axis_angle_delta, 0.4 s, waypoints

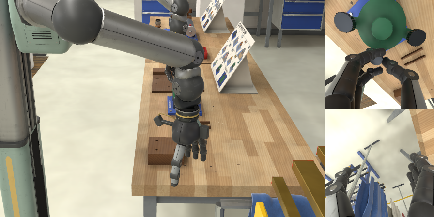R 477 -413 191, 1 3 -100, 43 90 3, 122, tips 0 -71 144, 23 69 147, 0 69 147, -23 69 147. L 472 358 148, 0 0 -100, 79 -61 0, 20, tips 0 12 143, 23 2 140, 0 -25 149, -23 2 140. Base. Camera 415 -1407 806, 0 91 -41, 100 1 1

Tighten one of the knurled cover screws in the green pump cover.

right position: 0.0 0.0 0.0; rotation: -0.57 0.22 -0.79 0.9; gripper: 12.2; thumb: 0.0 0.0 0.0; index: 0.0 0.1 0.0; middle: 0.0 0.0 0.0; ring: 0.0 0.0 0.0
left position: 0.0 0.1 0.0; rotation: 0.33 -0.33 -0.88 1.1; gripper: 2.1; thumb: 0.0 0.1 0.0; index: 0.0 -0.1 0.0; middle: 0.0 -0.1 0.0; ring: 0.0 -0.1 0.0
base: 0.0 0.0 0.0
